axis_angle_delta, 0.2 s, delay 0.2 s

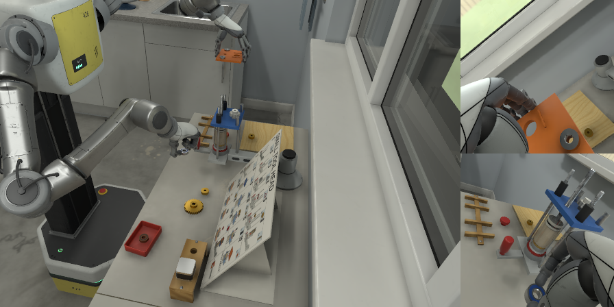R 505 -135 154, -3 12 -99, 64 77 7, 12, tips 16 31 122, 18 68 123, 7 48 68, -11 46 60. L 572 250 341, 0 0 -100, -100 -1 0, 90, tips 10 1 134, 26 -106 136, 7 -105 136, -11 -106 132. Base. Camera 779 -954 816, -12 78 -61, 98 19 5

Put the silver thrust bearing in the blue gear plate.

right position: 2.6 -0.1 10.0; rotation: 0.33 0.34 0.88 0.7; gripper: 0.0; thumb: 0.0 0.7 -0.2; index: 0.1 -0.7 -0.3; middle: 0.0 0.0 0.0; ring: 0.0 0.0 0.1
left position: 0.0 0.0 0.1; rotation: 0.99 -0.15 -0.06 0.1; gripper: 7.5; thumb: -0.3 -2.3 0.1; index: 0.0 0.9 0.1; middle: -0.1 0.6 0.0; ring: 0.0 0.4 0.1
base: 0.0 0.0 0.0
